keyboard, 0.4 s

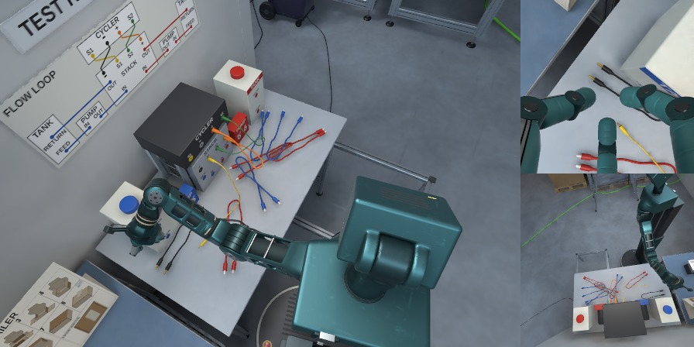R -433 952 318, -36 93 -1, 34 14 93, 27, tips 0 -21 153, 20 11 153, -19 11 153. Base. Camera 2055, -6 86 50, 100 6 0

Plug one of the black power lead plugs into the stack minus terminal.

> a1 f35 x1
